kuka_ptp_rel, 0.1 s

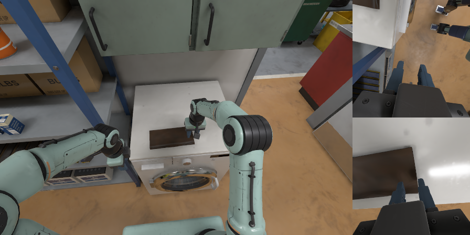R joints -19 39 -18 92 -8 47 7, 460 -132 41, 1 6 -100, 4 -100 -6, 29. L joints 6 6 13 126 -29 51 -62, 303 188 117, 0 0 -100, -100 -4 0, 32. Torso joints 339. Camera 29 -7 767, 60 -6 -80, -10 -100 0

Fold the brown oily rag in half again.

R: PTP_REL {A1 0.40, A2 0.60, A3 0.04, A4 0.34, A5 0.05, A6 -0.99, A7 -0.16}
L: PTP_REL {A1 -0.01, A2 0.08, A3 0.00, A4 -0.09, A5 -0.01, A6 0.04, A7 0.00}
